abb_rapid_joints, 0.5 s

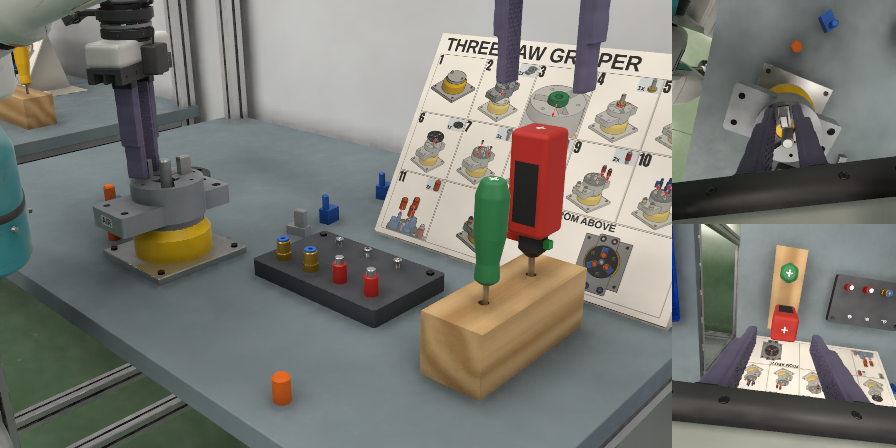R joints 110 35 -93 52 98 -107 3, 577 -335 278, 0 0 -100, -25 97 0, 70. L joints 90 35 -84 130 94 -95 50, 307 104 126, 0 0 -100, 71 70 0, 22. Torso joints 383. Base. Camera 53 -853 414, 46 81 -37, 86 -50 -3
T_ROB_R: MoveAbsJ [110.1,35.2,-93.0,52.3,97.8,-107.0,3.4], vmax, fine, tool0;
T_ROB_R: g_MoveTo 70.2;
T_ROB_L: MoveAbsJ [89.6,35.3,-83.6,130.3,93.8,-94.8,49.6], vmax, fine, tool0;
T_ROB_L: g_MoveTo 22.3;
Set_torso [383.1];
Set_base [0.0,0.0,0.0];

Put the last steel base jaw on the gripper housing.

T_ROB_R: MoveAbsJ [110.1,35.1,-93.0,52.1,97.8,-107.0,3.3], vmax, fine, tool0;
T_ROB_L: MoveAbsJ [92.9,34.0,-80.2,125.6,98.8,-97.8,46.8], vmax, fine, tool0;
Set_base [-0.1,0.0,0.0];
